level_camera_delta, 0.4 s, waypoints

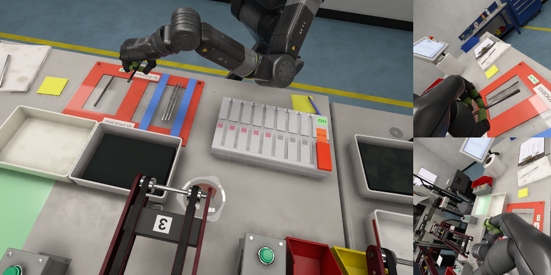R -40 151 710, 24 19 -95, -90 41 -15, 96, tips 15 -12 123, 21 106 124, 4 106 125, -13 107 122, -28 104 102. L -177 500 548, -26 97 1, 95 26 -17, 0, tips 18 -37 106, 19 -53 108, 7 -45 63, -10 -42 56, -22 -42 51. Camera 641, 5 83 55, 100 -5 0

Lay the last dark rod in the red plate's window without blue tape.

R500500500t500500500r500500500 L425576517494500496500t501495498i501505497m500500500r500500500l500500500
